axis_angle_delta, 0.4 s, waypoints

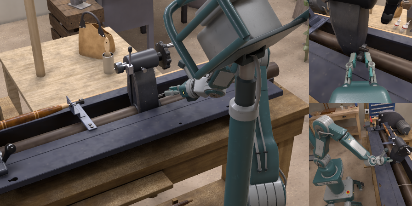R 596 -92 990, 83 34 -44, 39 -92 2, 19. Camera -684 732 1951, 72 -42 -55, -52 -85 -2

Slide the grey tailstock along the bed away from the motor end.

position: 2.2 -0.2 1.5; rotation: -0.08 0.85 -0.52 0.9; gripper: 0.0
